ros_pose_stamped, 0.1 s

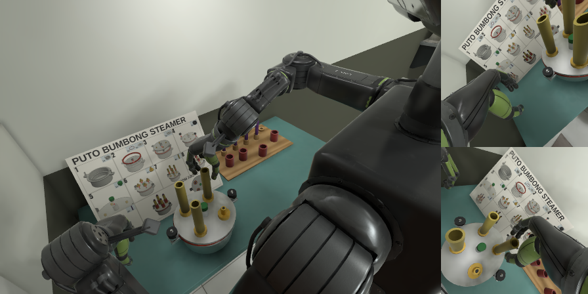R 399 109 1022, -2 2 -100, 95 32 -1, 43, tips 15 17 125, 24 76 126, 6 75 125, -10 40 66, -22 39 59. L 369 369 972, 0 0 -100, -93 36 0, 41, tips 15 -19 124, 23 -75 125, 6 -75 125, -10 -40 66, -22 -39 60. Base. Camera 11 356 1470, 61 -49 -62, -66 -75 -6
right_pose: {position: {x: 0.3991, y: 0.1090, z: 1.0219}, orientation: {x: -0.582, y: -0.813, z: -0.005, w: 0.013}}
right_gripper: {position: 0.0434}
right_thumb: {thumb_x: 0.0149, thumb_y: 0.0174, thumb_z: 0.1245}
right_index: {index_x: 0.0240, index_y: 0.0762, index_z: 0.1256}
right_middle: {middle_x: 0.0060, middle_y: 0.0753, middle_z: 0.1247}
right_ring: {ring_x: -0.0102, ring_y: 0.0404, ring_z: 0.0660}
right_little: {little_x: -0.0216, little_y: 0.0392, little_z: 0.0591}
left_pose: {position: {x: 0.3688, y: 0.3691, z: 0.9720}, orientation: {x: -0.568, y: 0.823, z: 0.000, w: 0.001}}
left_gripper: {position: 0.0406}
left_thumb: {thumb_x: 0.0151, thumb_y: -0.0193, thumb_z: 0.1240}
left_index: {index_x: 0.0234, index_y: -0.0747, index_z: 0.1253}
left_middle: {middle_x: 0.0065, middle_y: -0.0750, middle_z: 0.1250}
left_ring: {ring_x: -0.0097, ring_y: -0.0400, ring_z: 0.0665}
left_little: {little_x: -0.0215, little_y: -0.0394, little_z: 0.0600}
base: {forward: 0.0000, left: 0.0000, turn_left: 0.000}

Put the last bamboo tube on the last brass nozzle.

right_pose: {position: {x: 0.3997, y: 0.1094, z: 1.0299}, orientation: {x: -0.582, y: -0.813, z: -0.005, w: 0.013}}
right_gripper: {position: 0.0436}
right_thumb: {thumb_x: 0.0149, thumb_y: 0.0169, thumb_z: 0.1246}
right_index: {index_x: 0.0240, index_y: 0.0767, index_z: 0.1259}
right_middle: {middle_x: 0.0059, middle_y: 0.0748, middle_z: 0.1248}
right_ring: {ring_x: -0.0102, ring_y: 0.0401, ring_z: 0.0656}
right_little: {little_x: -0.0214, little_y: 0.0392, little_z: 0.0591}
left_pose: {position: {x: 0.3687, y: 0.3691, z: 0.9721}, orientation: {x: -0.568, y: 0.823, z: 0.001, w: 0.001}}
left_gripper: {position: 0.0408}
left_thumb: {thumb_x: 0.0152, thumb_y: -0.0191, thumb_z: 0.1241}
left_index: {index_x: 0.0234, index_y: -0.0739, index_z: 0.1248}
left_middle: {middle_x: 0.0060, middle_y: -0.0750, middle_z: 0.1251}
left_ring: {ring_x: -0.0097, ring_y: -0.0405, ring_z: 0.0661}
left_little: {little_x: -0.0214, little_y: -0.0389, little_z: 0.0597}
base: {forward: 0.0001, left: -0.0002, turn_left: 0.000}
